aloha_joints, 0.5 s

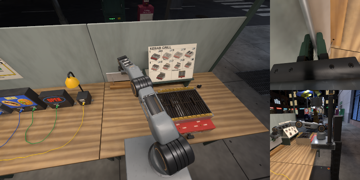R joints -14 70 35 -8 51 -70, 758 150 186, 40 -1 -91, -91 4 -40, 12. Torso joints 579. Base. Head -8 50. Camera 17 156 802, 64 -9 -77, -14 -99 0
[-0.240, 1.228, 0.617, -0.139, 0.898, -1.228, 0.12, 0.579, 0.000, 0.000, 0.000, -0.142, 0.873]

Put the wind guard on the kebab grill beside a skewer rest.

[-0.246, 1.129, 0.776, -0.155, 0.832, -1.206, 0.01, 0.579, 0.000, 0.000, 0.000, -0.142, 0.873]
